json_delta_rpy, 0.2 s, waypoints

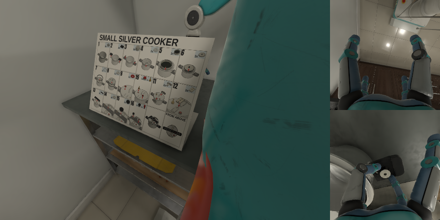R 287 -586 94, 0 0 -100, -49 87 0, 28, tips 0 -21 123, 96 0 108, 0 21 123, -95 0 110. L 299 297 166, 0 0 -100, -50 -87 0, 126, tips 0 73 123, 73 0 123, 0 -73 123, -73 0 123. Base. Head -60 38. Camera 119 -75 291, 39 -68 -62, -87 -50 0

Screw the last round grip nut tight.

{"right": {"position": {"x": -0.8, "y": 0.4, "z": 0.3}, "rotation": {"roll": 0.3, "pitch": -0.4, "yaw": 0.0}, "grip": 0.17, "thumb": {"thumb_x": 0.0, "thumb_y": 4.0, "thumb_z": 0.0}, "index": {"index_x": 0.4, "index_y": 0.0, "index_z": -0.4}, "middle": {"middle_x": 0.0, "middle_y": -4.5, "middle_z": 0.0}, "ring": {"ring_x": -1.5, "ring_y": 0.0, "ring_z": -0.7}}, "left": {"position": {"x": -0.1, "y": 0.0, "z": 0.0}}, "base": {"forward": 0.1, "left": 0.0, "turn_left": 0.0}, "head": {"pan": 0.2, "tilt": 0.0}}
